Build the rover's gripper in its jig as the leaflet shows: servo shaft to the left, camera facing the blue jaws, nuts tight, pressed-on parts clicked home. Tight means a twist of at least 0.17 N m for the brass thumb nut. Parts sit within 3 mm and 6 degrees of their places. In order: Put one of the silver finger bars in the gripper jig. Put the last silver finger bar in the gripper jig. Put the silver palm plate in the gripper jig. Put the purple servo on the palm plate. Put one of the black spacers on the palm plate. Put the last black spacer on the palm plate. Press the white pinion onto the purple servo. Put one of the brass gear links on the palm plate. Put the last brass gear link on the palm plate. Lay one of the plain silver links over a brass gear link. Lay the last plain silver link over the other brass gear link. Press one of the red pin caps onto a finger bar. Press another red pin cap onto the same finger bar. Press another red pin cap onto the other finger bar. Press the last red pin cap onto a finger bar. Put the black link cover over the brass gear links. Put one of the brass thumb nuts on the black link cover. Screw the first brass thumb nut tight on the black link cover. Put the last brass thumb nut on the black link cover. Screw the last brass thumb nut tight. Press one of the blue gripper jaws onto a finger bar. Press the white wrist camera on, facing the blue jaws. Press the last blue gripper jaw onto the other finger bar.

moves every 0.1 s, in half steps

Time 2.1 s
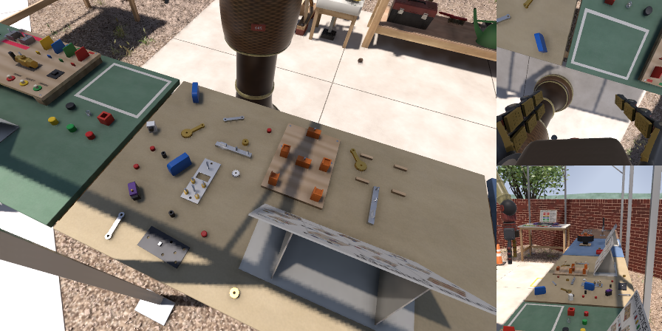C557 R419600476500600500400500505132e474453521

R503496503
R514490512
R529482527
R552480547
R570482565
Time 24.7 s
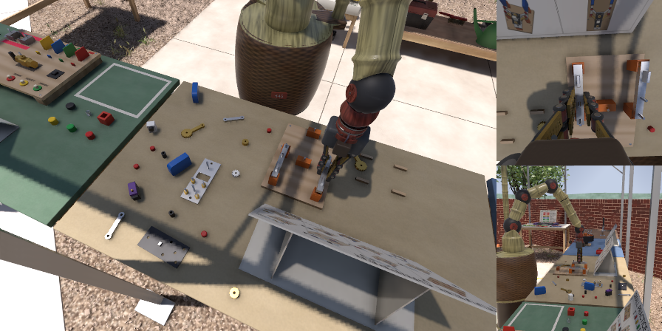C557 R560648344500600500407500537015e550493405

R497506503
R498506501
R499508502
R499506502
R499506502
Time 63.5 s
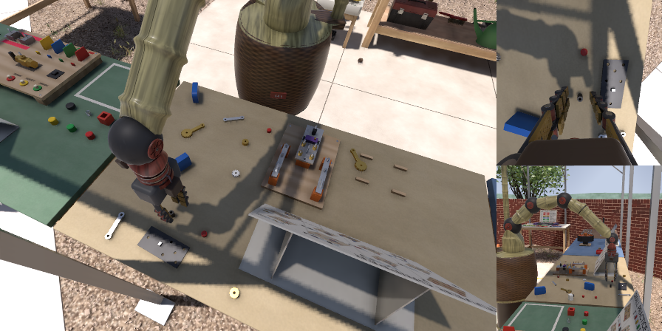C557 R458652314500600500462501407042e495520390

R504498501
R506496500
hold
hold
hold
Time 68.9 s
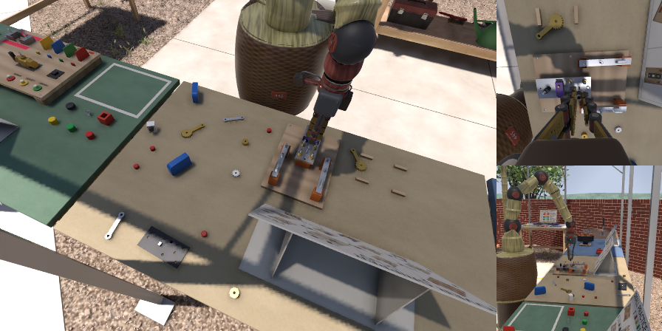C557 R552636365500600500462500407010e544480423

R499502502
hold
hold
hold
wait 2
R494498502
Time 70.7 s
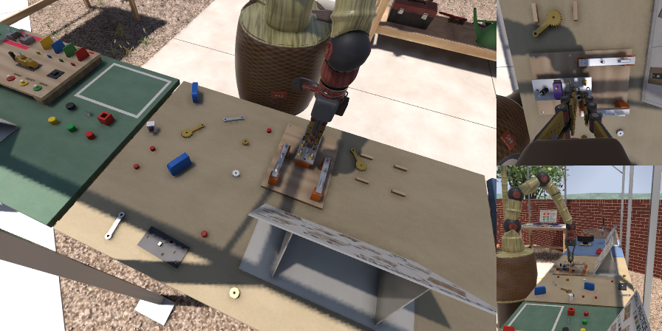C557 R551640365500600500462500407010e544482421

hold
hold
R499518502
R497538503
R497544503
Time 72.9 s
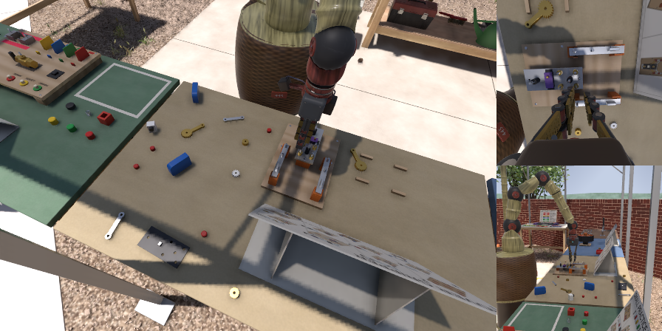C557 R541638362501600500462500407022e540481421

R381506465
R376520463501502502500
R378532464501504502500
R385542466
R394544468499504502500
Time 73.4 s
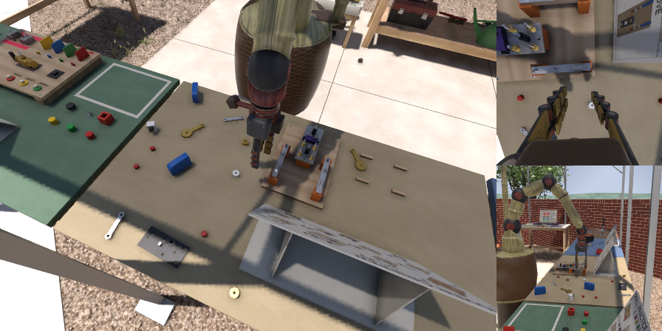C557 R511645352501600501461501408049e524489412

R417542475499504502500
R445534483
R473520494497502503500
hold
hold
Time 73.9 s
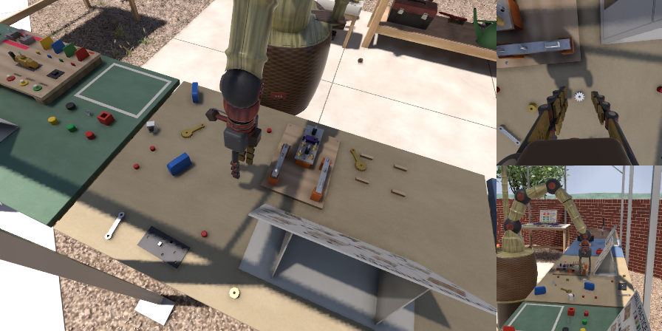C557 R501652349501600500459500409049e516496406

hold
hold
R500498500
R502498499
R502498499
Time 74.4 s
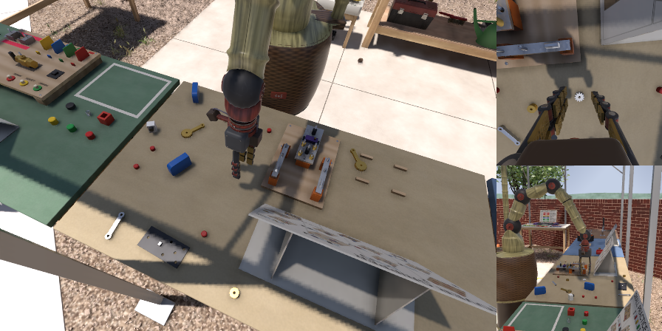C557 R501652349500600500459500409049e517496406

hold
hold
R484522509500500500486
R471546515
R473556515
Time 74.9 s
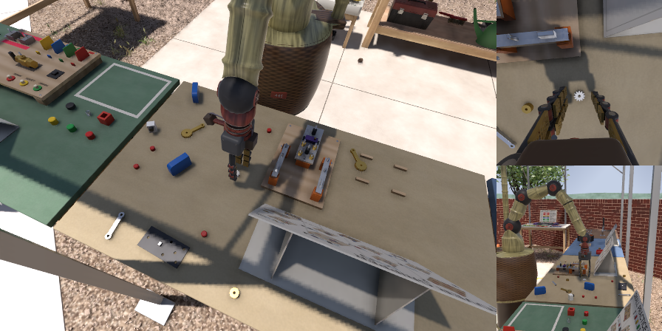C557 R498658350500600500459500409049e514499404

R487542506
R497522503
hold
hold
R501498502500500500474
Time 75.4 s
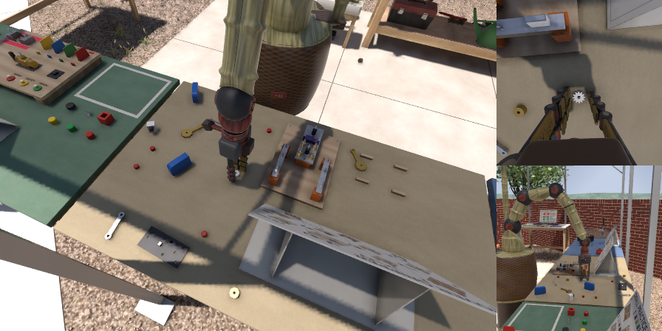C557 R497663351500600500459500409034e513503402

hold
hold
R501496502
hold
hold
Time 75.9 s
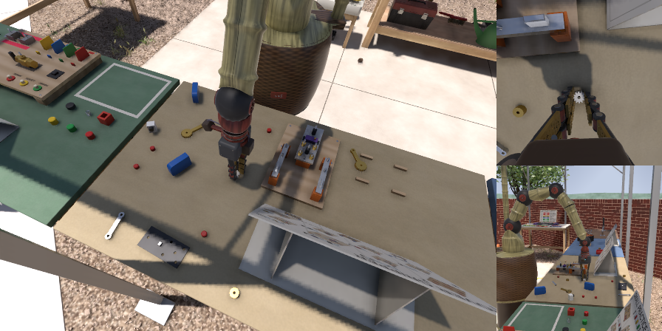C557 R497663350500600500459500409019e512503402

hold
hold
hold
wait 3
R501496504
hold
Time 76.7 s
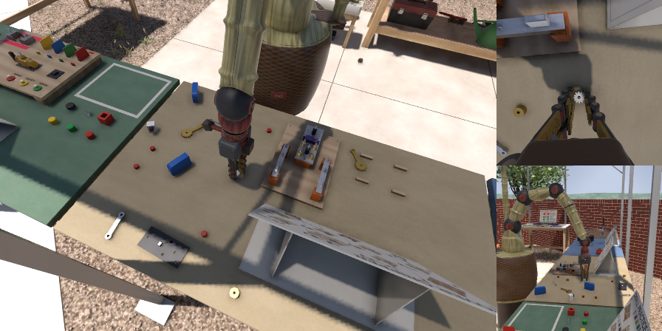C557 R497663350500600500459500409018e512503402

hold
R501496502
hold
R501492502
R501468502
R501444504
R506436505500504500500
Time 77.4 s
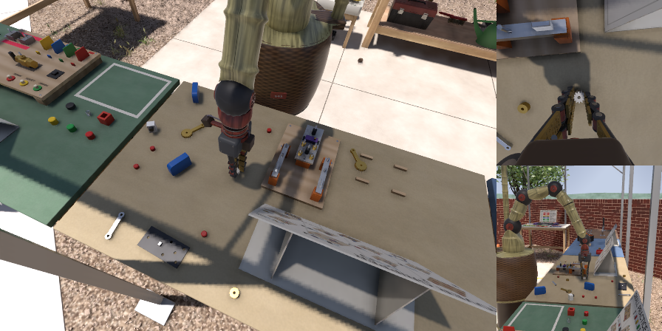C557 R497657350500600500459500409018e513499405

R518448511500508500500
R545454518500520500500
R574456532502534499500
R601452542502548499500
R616452550500554500500
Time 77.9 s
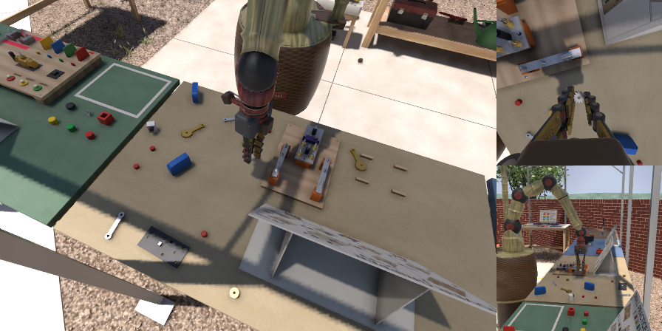C557 R510646356500600500439499421018e523488413

R623454554499556498500
R624462556501558498500
R625474554501560496500
R625486552501558496500
R620494549501554496500
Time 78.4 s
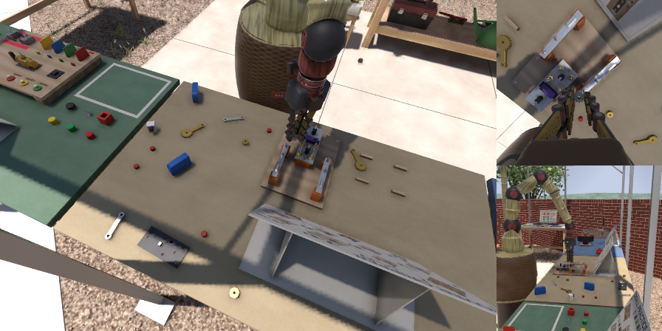C557 R542638370499600499408498460018e540479426

R606500545501548496500
R575510534501536496500
R544518520501522496500
R517524509501510498500
R504524505
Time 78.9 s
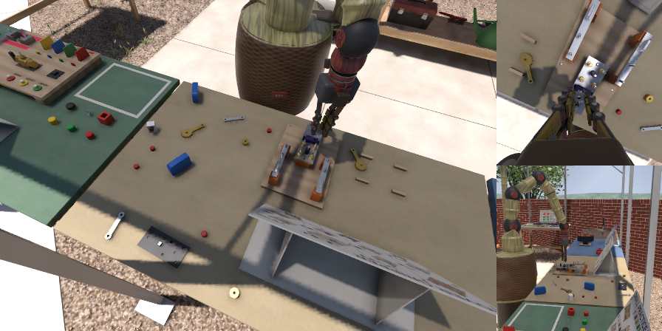C557 R559641377499600500401499487018e548480427

R499518502
R498508501
R499502502
R499502502
hold
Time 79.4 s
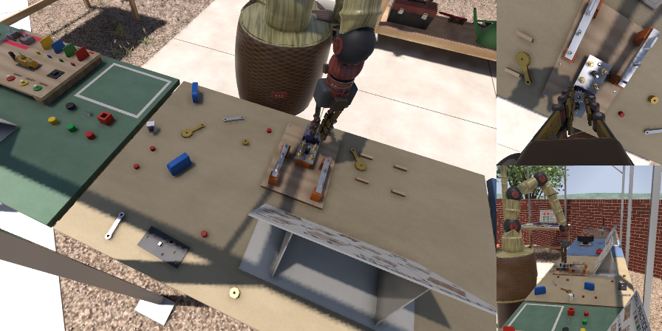C557 R559644377500600500401499487018e549482424

hold
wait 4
R497496503
hold
hold
hold
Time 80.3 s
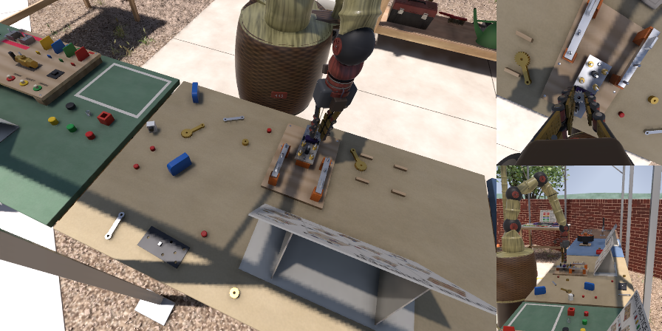C557 R559644377500600500401500487018e549482424

R497502503
R497506503500502500500
R497508503
R498506501
R499506502
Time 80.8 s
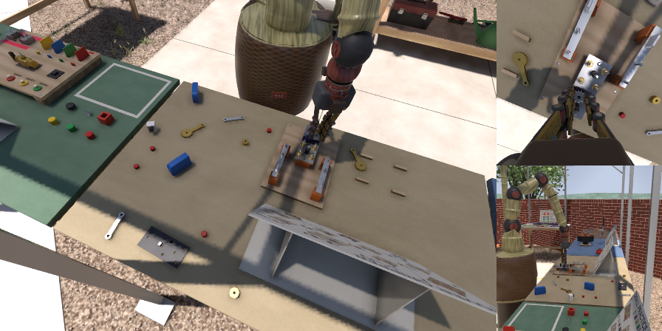C557 R559646377499600500401499488018e549483423

R499506502
R497504503
hold
hold
hold
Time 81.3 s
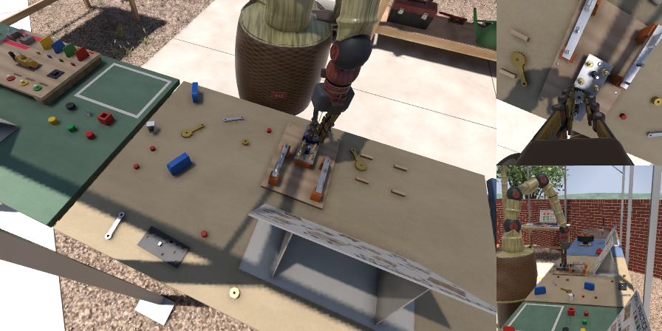C557 R558648377499600500401499488018e549484422

R499502502
R499508502
R499510502
R499510502
R499514502
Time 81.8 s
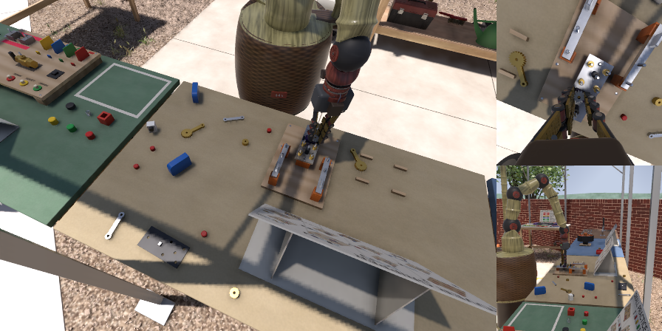C557 R559649377500600500401499487018e549485421

R499516502
hold
hold
R499506502
R499500502
R499494502
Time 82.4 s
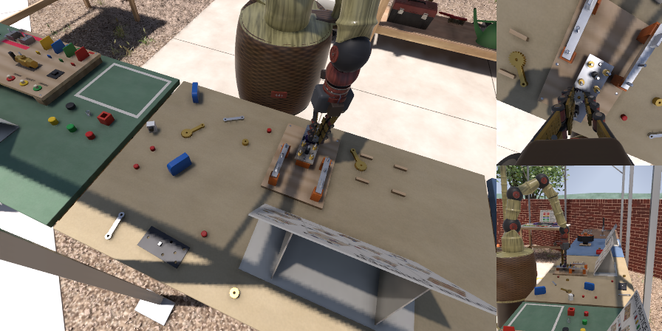C557 R559649377500600500401500487018e549485421

R497488503
R497488505
hold
Re500494481
hold
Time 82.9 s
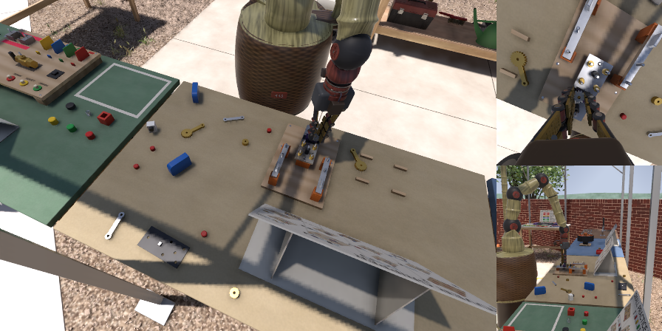C557 R559647377500600500401500487018e549484422

R498496501
hold
hold
hold
R499502502
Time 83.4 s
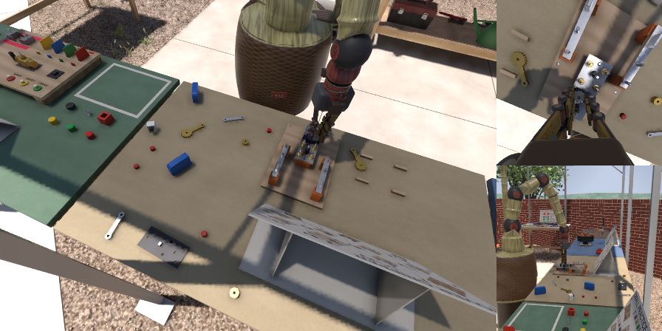C557 R559647377499600500401499487018e549483421

R499506502500500500510
R499504502499500498507
hold
R496496501500500500500
hold
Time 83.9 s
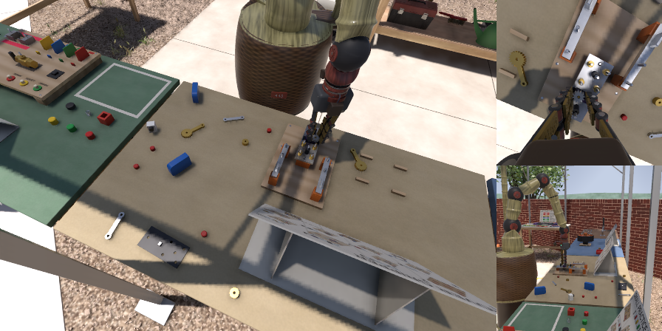C557 R558648377500600500401500487026e549484420

hold
hold
hold
R499470502
R497444503
R489440504500504500500
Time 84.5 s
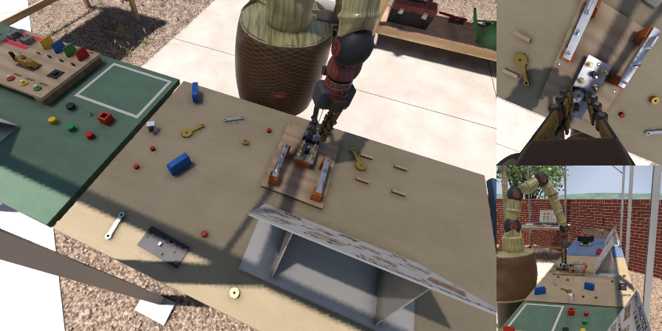C557 R558644377500600500401500487026e548481424

R473458508500508500514
R441478512500516500500
R409488515500524500500
R381494522500534500500
R365496524500538500500
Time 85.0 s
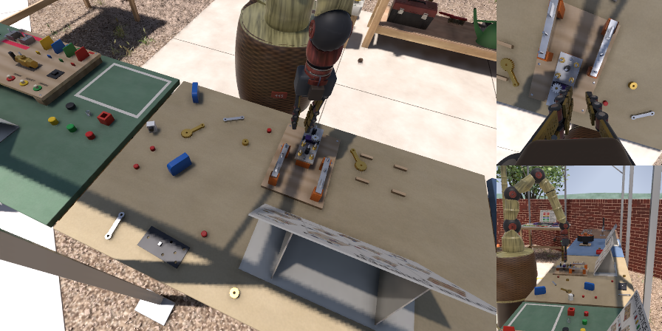C557 R542638379500600500400500504028e539476430

R360500526501540502500
R360504528501540502500
R362508527501542502500
R360512528501544502500
R360518526501542504500
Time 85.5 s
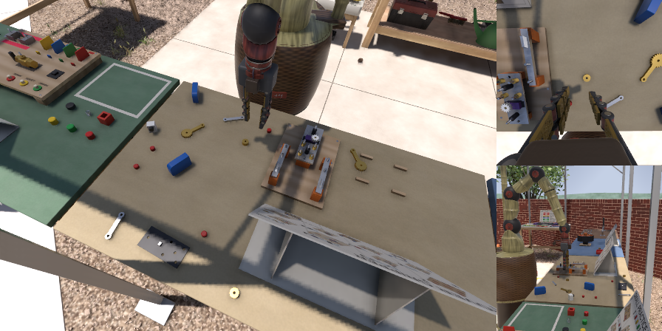C557 R507640386502600499408502539040e521477432

R361524526501542504500
R363528525501540504500
R363528525501540504500
R367528524501538504500
R375528523501536504500
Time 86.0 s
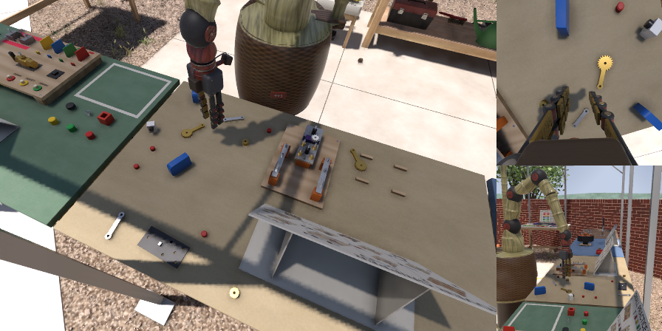C557 R473647391502600500427502569040e500485430

R401526520501528504500
R433524514501520504500
R467514508
R490504503499504504500
hold
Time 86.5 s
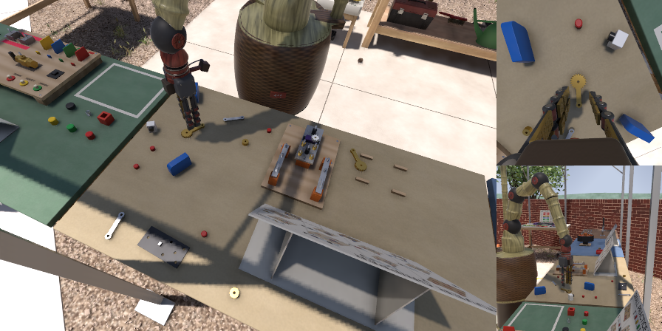C557 R457652394501600500439501579040e490490430

hold
hold
hold
hold
R504496501
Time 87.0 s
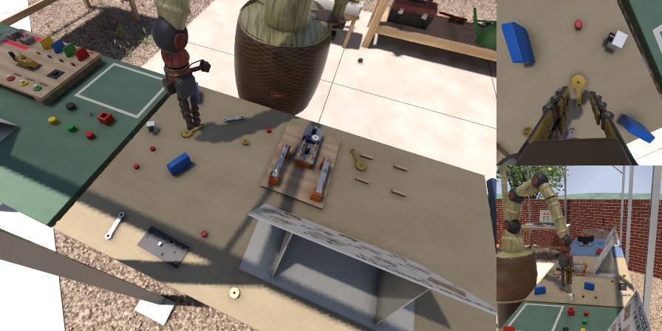C557 R457652394500600500439500579040e490490429

hold
hold
hold
R514522512500502500486
R525546520
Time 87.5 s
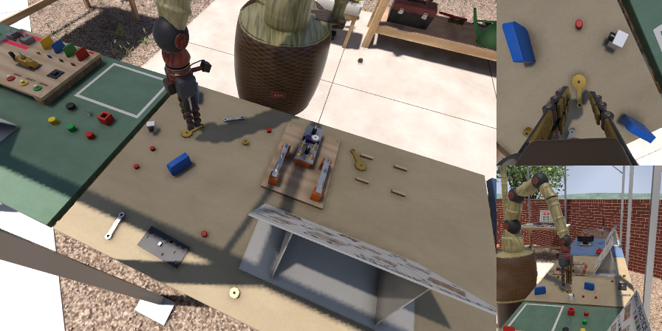C557 R458653394500600500439500579040e490491429

R525556520
R513542509
R505522503
R502506501
hold
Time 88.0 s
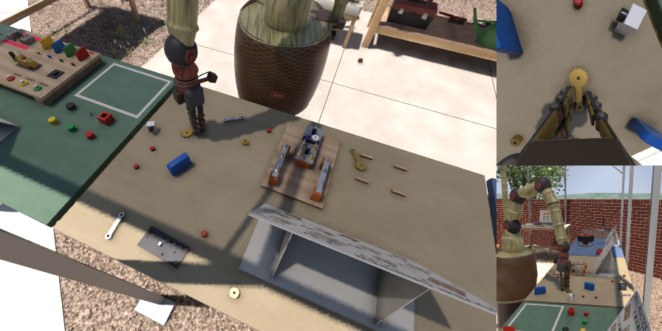C557 R461663396500600500439500580026e488497425

R503498503500500500474
hold
hold
hold
hold
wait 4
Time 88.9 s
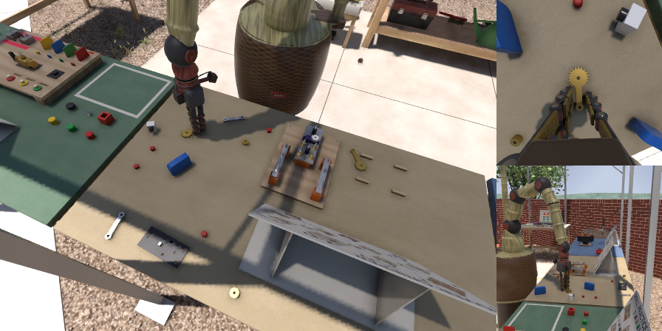C557 R461663396500600500439500580022e488497425

hold
hold
hold
hold
hold
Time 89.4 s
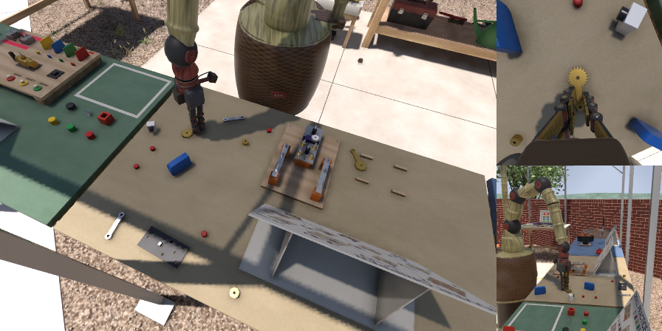C557 R461663396500600500439500580012e488497425

hold
hold
R501468502
R502442501
R510436499500492500500
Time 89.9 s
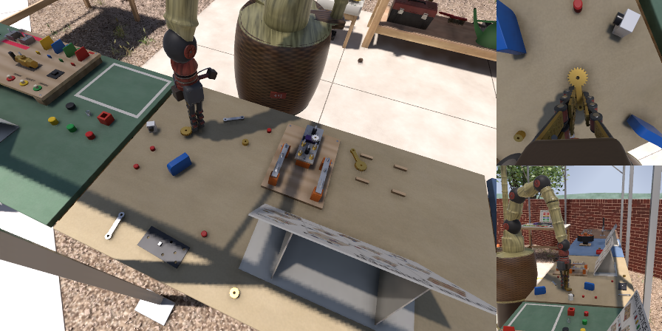C557 R461658396500600500439500580012e490493428

R524452497500480500500
R546464486500454500500
R568470475500430500500
R589474471500412500500
R599474470500402500500
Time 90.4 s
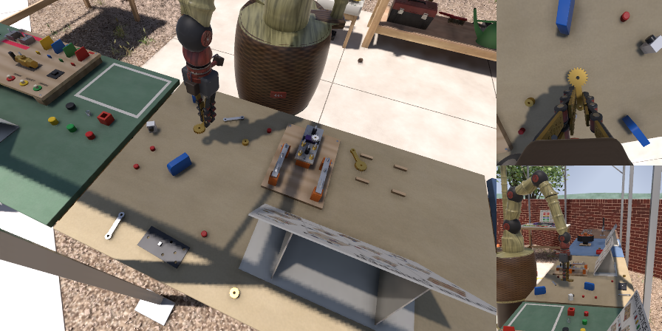C557 R471650393499600500415499552012e501486429

R605474468499398498500
R607476467501396498500
R607478465499396498500
R608482465499396498500
R608482465499396498500
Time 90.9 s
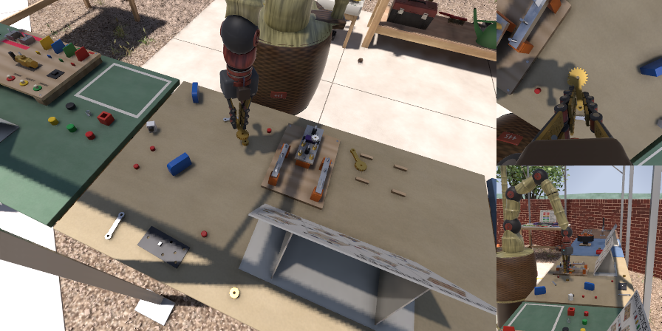C557 R500644383499600500410499457012e517481427

R608482465499396498500
R607482465499396496500
R603482467499398496500
R599480468499398498500
R593482469499400498500
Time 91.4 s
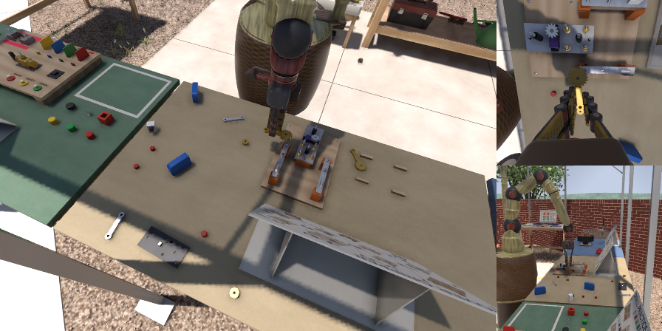C557 R527640374499600500478500402012e532479425

R578488474499416498500
R559496482501436496500
R534506489499460496500
R515514495499480498500
R502514499
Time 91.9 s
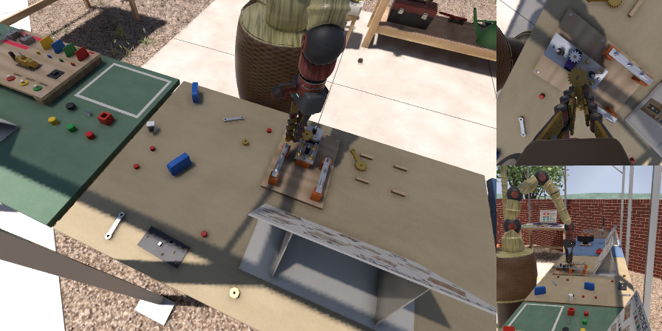C557 R540640370500600500527500404012e538481423

R500508500
R499504502
R499502502
R499500502
hold
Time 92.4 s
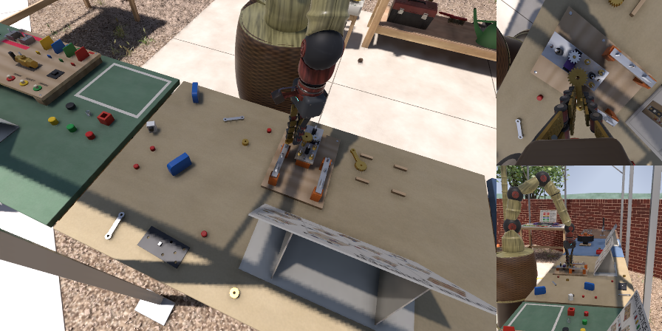C557 R540643370500600500528500404012e539482421

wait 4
R497496503
hold
R497496503
hold
hold
R499498502
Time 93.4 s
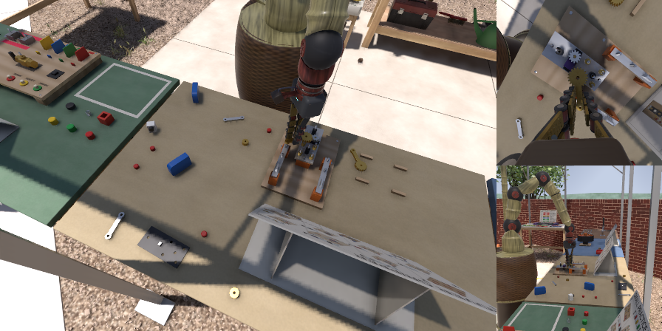C557 R540643370500600500528500404012e538482421

R499502502500498500500
R498506501
R498508501
R498508501
R499510502
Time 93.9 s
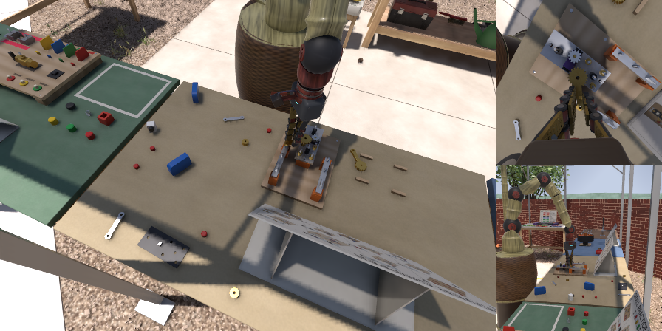C557 R540646370500600500529500404012e539483419

hold
hold
hold
hold
R499506502
R499516502499500498510
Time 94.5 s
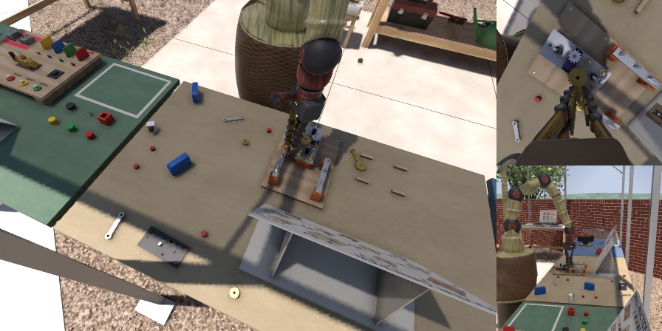C557 R540647370500600500529500404012e539484418

R499514502499500498505
hold
hold
hold
hold
